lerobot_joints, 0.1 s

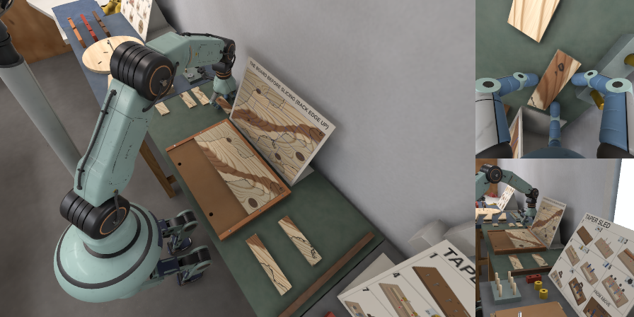R joints -34 31 76 -8 62 28, 478 319 7, 2 0 -100, 99 15 2, 58, tips 0 -36 138, 32 19 138, -32 19 138. Torso joints 139. Base. Camera 208 -352 693, 23 49 -84, 90 -44 0
{"j1.pos": -34.0, "j2.pos": 31.5, "j3.pos": 75.7, "j4.pos": -8.0, "j5.pos": 62.2, "j6.pos": 28.2, "grip.pos": 41, "thumb_x.pos": 0.0, "thumb_y.pos": -36.5, "thumb_z.pos": 138.0, "index_x.pos": 32.0, "index_y.pos": 18.8, "index_z.pos": 138.4, "middle_x.pos": -31.7, "middle_y.pos": 19.0, "middle_z.pos": 138.2, "t1.pos": 138.6, "forward.pos": 0.0, "left.pos": 0.0, "turn_left.pos": 0.0}

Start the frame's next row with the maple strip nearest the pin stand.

{"j1.pos": -34.0, "j2.pos": 31.6, "j3.pos": 75.7, "j4.pos": -8.0, "j5.pos": 62.1, "j6.pos": 28.2, "grip.pos": 37, "thumb_x.pos": 0.0, "thumb_y.pos": -34.4, "thumb_z.pos": 137.0, "index_x.pos": 27.0, "index_y.pos": 15.8, "index_z.pos": 132.4, "middle_x.pos": -26.7, "middle_y.pos": 15.0, "middle_z.pos": 132.2, "t1.pos": 138.6, "forward.pos": -0.1, "left.pos": 0.0, "turn_left.pos": 0.0}
